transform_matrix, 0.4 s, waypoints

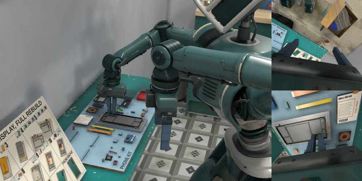R 418 -322 838, -1 0 -100, 95 -31 -1, 8. L 307 282 1098, 0 0 -100, 0 100 0, 110. Base. Camera 456 1147 1625, -8 -90 -43, -100 7 4
right matrix: 0.309 0.951 -0.007 0.418 0.951 -0.309 -0.001 -0.322 -0.003 -0.006 -1.000 0.838; gripper: 0.008
left matrix: -1.000 0.000 0.000 0.307 0.000 1.000 0.000 0.282 0.000 0.000 -1.000 1.098; gripper: 0.110
base: 0.000 0.000 0.000

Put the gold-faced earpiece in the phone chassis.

right matrix: 0.340 0.940 0.000 0.449 0.940 -0.340 0.002 -0.311 0.002 -0.001 -1.000 0.830; gripper: 0.007
left matrix: -1.000 0.000 0.000 0.306 0.000 1.000 0.000 0.282 0.000 0.000 -1.000 1.098
